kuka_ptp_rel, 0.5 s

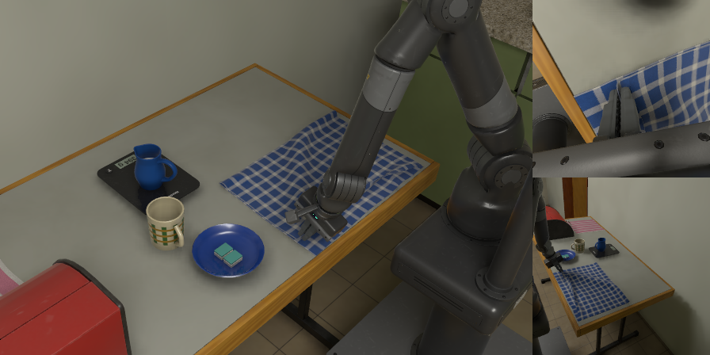R joints -47 25 13 140 -81 24 47, 318 300 24, 37 -1 -93, 93 -1 37, 3. Camera -289 1134 1077, 50 -57 -66, -72 -69 5

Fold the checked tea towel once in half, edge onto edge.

PTP_REL {A1 0.01, A2 -0.08, A3 0.06, A4 -0.01, A5 0.24, A6 0.09, A7 -0.19}
GRIP(22.2)
